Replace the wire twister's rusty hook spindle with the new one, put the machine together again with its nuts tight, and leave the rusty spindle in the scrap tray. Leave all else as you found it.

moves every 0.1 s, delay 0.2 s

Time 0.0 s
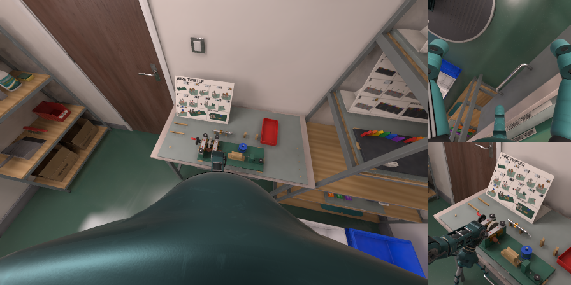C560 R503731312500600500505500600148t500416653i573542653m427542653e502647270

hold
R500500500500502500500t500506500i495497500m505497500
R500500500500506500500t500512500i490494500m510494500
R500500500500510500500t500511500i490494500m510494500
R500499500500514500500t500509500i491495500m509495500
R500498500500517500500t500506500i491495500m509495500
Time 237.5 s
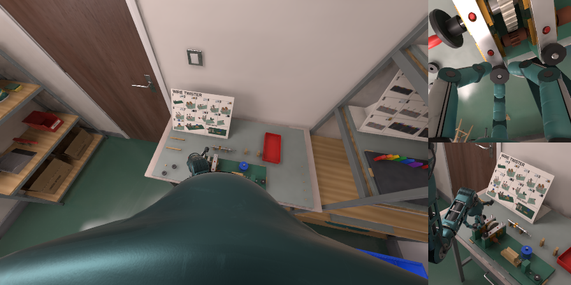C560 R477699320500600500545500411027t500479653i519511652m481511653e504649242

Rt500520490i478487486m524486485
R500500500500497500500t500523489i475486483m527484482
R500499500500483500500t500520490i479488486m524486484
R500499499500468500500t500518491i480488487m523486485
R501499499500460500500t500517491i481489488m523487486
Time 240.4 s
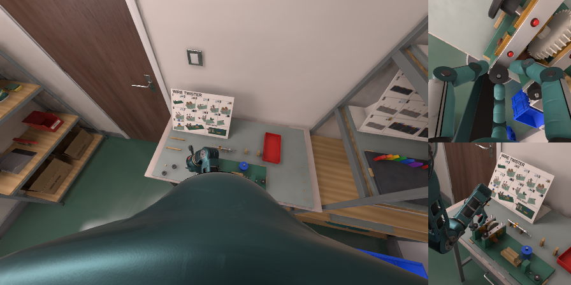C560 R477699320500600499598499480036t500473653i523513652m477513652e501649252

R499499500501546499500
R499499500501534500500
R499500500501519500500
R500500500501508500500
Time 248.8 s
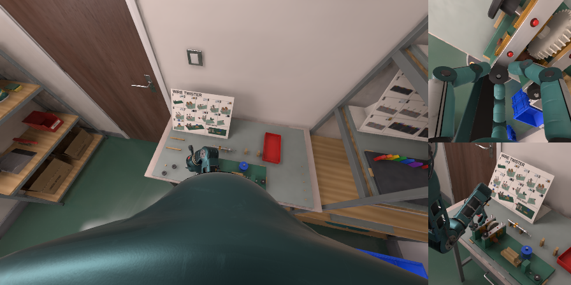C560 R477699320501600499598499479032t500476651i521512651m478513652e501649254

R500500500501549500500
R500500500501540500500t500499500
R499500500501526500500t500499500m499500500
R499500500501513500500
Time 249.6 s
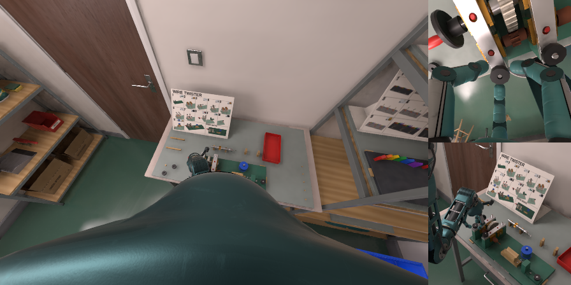C560 R477699320500600500545500411037t500473652i523513652m477513652e504649242

hold
Rt500505500i496498500
Rt500505500i496498500m503498500
Rm503498500
Rt500499500m503498500
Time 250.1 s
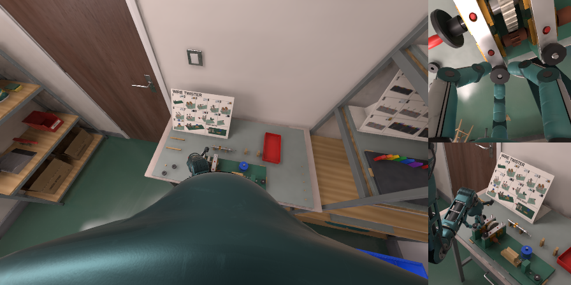C560 R477699320500600500545500411028t500478652i519511652m480512652e504649242

R500499500500496500500t500507497i492495496m507496497
R501498500500489500500t500519490i477487486m522487487
R501497500499477499500t500522488i474485483m524486484
R501497499499464499500t500522489m525486484
R501497499500455500500t500522488i474485482m526485482
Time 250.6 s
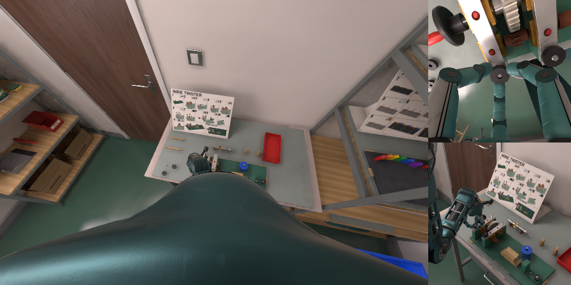C560 R477699320500600500552500414023t500480652i517510652m482510652e504649242

R501500499500452501500t500524487i472484480m529483480
R501500499499452501500t500523487
R500500499499453500500
R500501500499453500500m528483480
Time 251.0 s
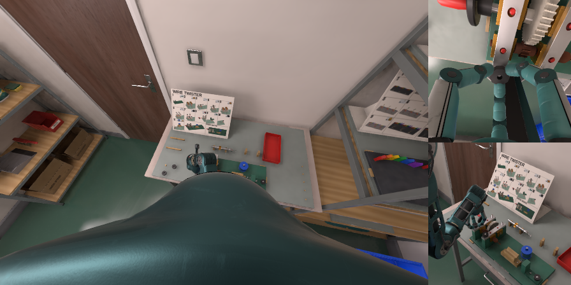C560 R477698320501600500592500460022t500481651i516509651m482510651e502649248

R501500500499452500500
R501500500499463500500
R501500500499482500500t500524487i471484479m529483479
hold
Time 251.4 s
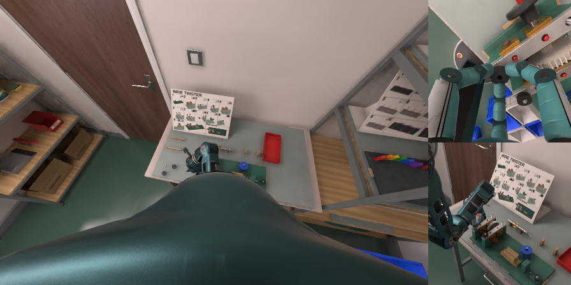C560 R477698320500600500595500530021t500482651i516509651m482510651e500649260

Rt500521489i474485482m527484482
Rt500523487i471484480m530482479
R501498500500502499500m529483479
R501496499500505499500m529483479
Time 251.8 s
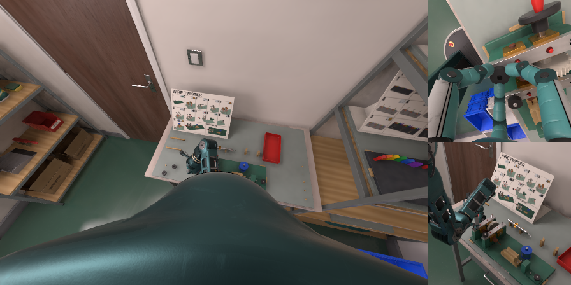C560 R477698320500600500589500545021t500482651i516509651m482510651e500648263

R501493499500508500500
R501490499500510500500
R499489499500510500500
R495490500500509500500t500518491i478487486m524486485
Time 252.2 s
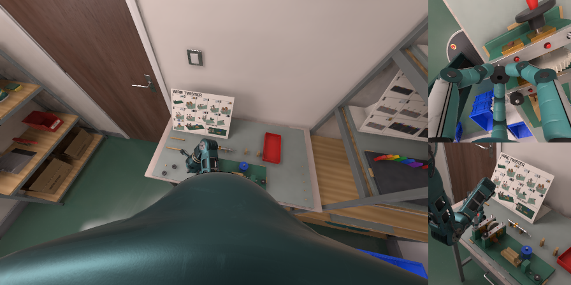C560 R477696320500600500593500538021t500482651i516509651m482510651e500648262

R484492501500508500500t500516493i480489488m521487487
R471494501500507500500m521487487
R463497501500505500500m522487487
R459499502
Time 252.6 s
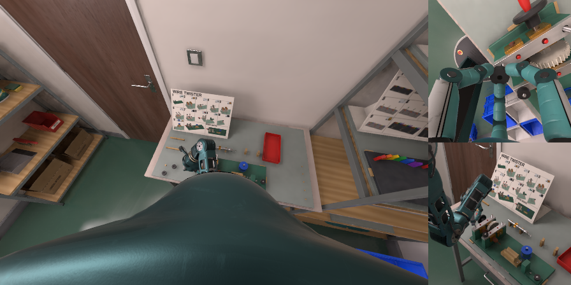C560 R472692320500600500597500525022t500481652i516509651m482510652e500649261

R458501503t500517491i478488487m523486486
R459504503t500519490i477487485m524485484
R462511502t500520489i475486483m526484482
R465520502i476487484m526484483
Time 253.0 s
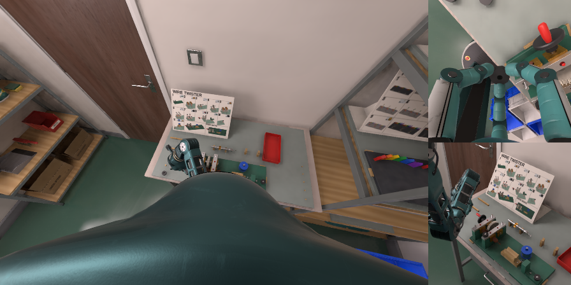C560 R454692321501600499597499522022t500482652i516509651m482510652e496648264

R470527502501501501500t500519490m525484483
R475531501i476487484m526484483
R481534501
R487537500
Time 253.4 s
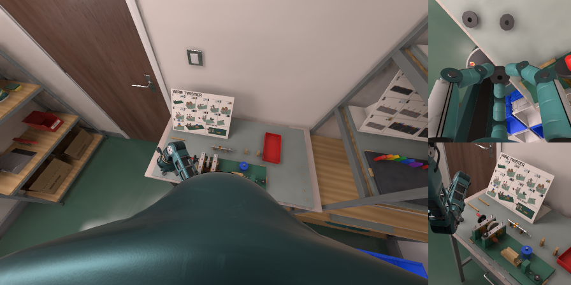C560 R440702321501600500598499521022t500482652i516509651m482510652e491647268

R492535500
R496528501
R499519501
R501514500
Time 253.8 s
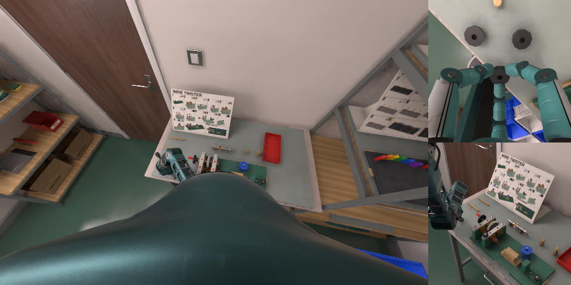C560 R434717321501600500598499521021t500482652i516509651m482510652e488646271

R501511499t500517492i478489487m523485485
R500508500t500513494i483492491m518488489
R500505500i483492491m519488489
R500503500i483492491m519488489
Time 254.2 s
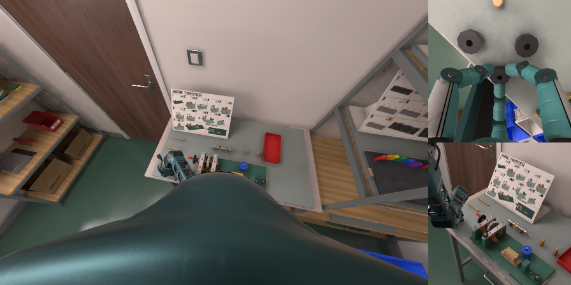C560 R434722321500600500598500521022t500482652i516509651m482511652e486645272

Ri483492491m519488489
Rt500514493i482491490m520487488
Rt500513494i483492491m519488489
Rt500507497i491496496m510494495
Rt500500501i499500500m501500500
Rt500499500i501500500m499500500
Rt500499500i501501500m499501500
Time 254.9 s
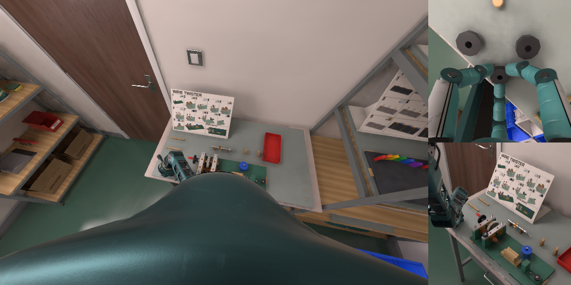C560 R434723321500600500598500521024t500480653i517510652m480511652e486645273

Rt500498499i501501499m499501499
Rt500497500i502501500m498501500
Rt500493500i506504500m495503500
hold
Rm498501500
hold
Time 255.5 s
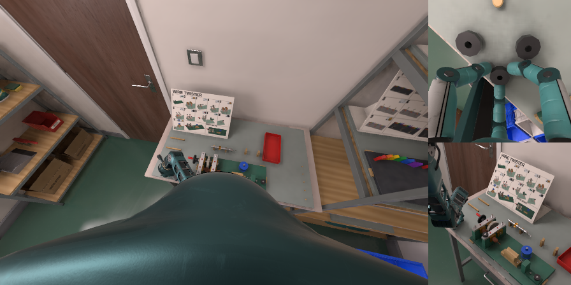C560 R434724321500600500598500521031t500476652i520511652m478513652e486645273

R500496500t500499500
R500489500
R500488500
R500493500
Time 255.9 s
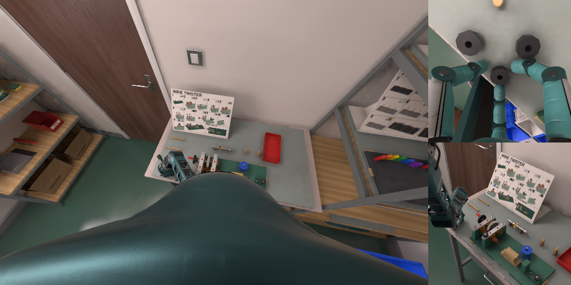C560 R434723321500600500598500521039t500472652i524514652m476514652e486645273

hold
hold
hold
R501493500500504500500
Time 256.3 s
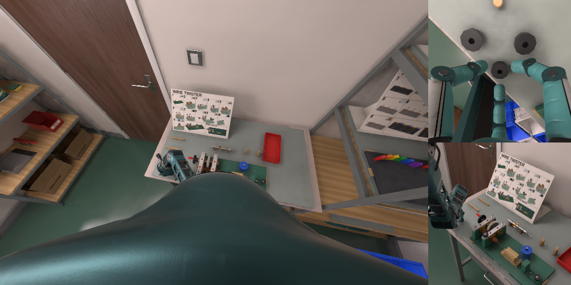C560 R434720321500600500598500521039t500472652i524514652m476514652e487645272

R502485499500508500500
R504477498500511500500
R507472498500514500500
R509473499500516500500
